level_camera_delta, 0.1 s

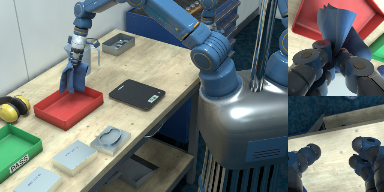R 273 896 1750, 0 100 0, -74 0 -67, 40, tips 0 -32 116, 15 30 117, -15 30 118. L -302 885 1597, -25 93 -26, 8 -25 -96, 0, tips 0 7 118, 16 -10 121, -17 -9 120. Camera 1093, -1 56 83, 100 1 0

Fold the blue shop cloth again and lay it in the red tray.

R500500500500500500499t500501500i500500500m500500500 L502500505493517497501t500494496i500504498m502502500
